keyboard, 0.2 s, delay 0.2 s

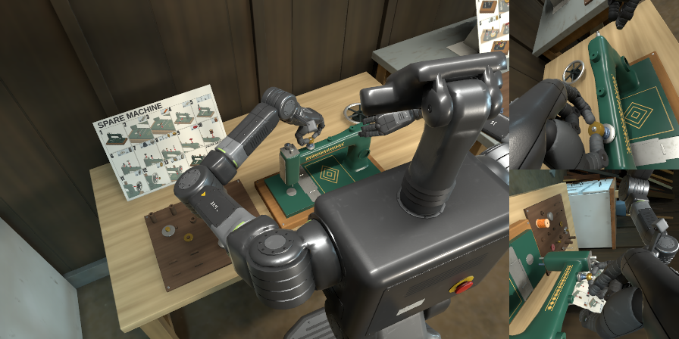R 260 755 794, -54 68 50, -78 -19 -60, 10, tips 15 29 124, 15 64 125, 6 43 75, -10 40 66, -22 39 59. L 102 797 810, 0 100 0, -77 0 -63, 6, tips 18 -32 106, 18 -61 108, 6 -45 63, -10 -43 56, -22 -42 51. Base. Camera 1036, -6 75 66, 100 8 0

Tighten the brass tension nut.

L> e4 x6
